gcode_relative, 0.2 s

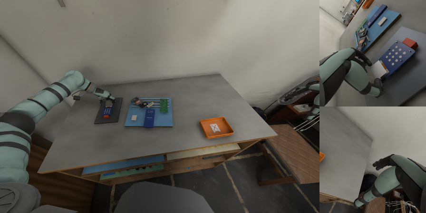R 460 -428 218, 0 0 -100, 100 0 0, 81, tips 13 -10 103, 18 89 104, 3 90 105. L 542 397 31, 3 0 -100, -24 97 -1, 23, tips 14 -14 91, 13 -64 91, 5 -37 55. Base. Head 8 41. Camera 145 12 508, 65 11 -75, 15 -99 -2

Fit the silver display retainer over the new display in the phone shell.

T2 G91 G1 X-0.9 Y-0.2 Z-5.9 A0.0 B0.3 C-0.1 S8.3
